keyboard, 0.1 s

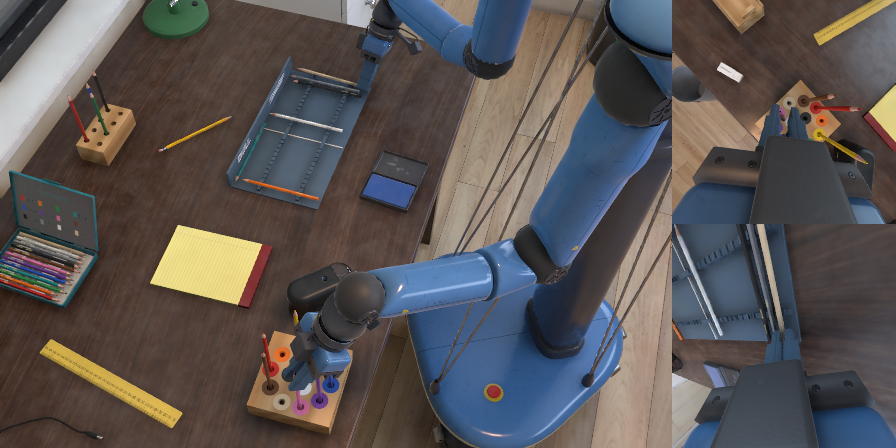R 38 1328 1342, -31 89 -33, 31 42 85, 5. L -92 1194 536, -47 87 -17, -35 0 94, 15. Base. Camera 1357, -2 82 58, 100 2 0

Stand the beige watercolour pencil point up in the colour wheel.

R> a1 r15 w2 x5 L> d6 r11 w3
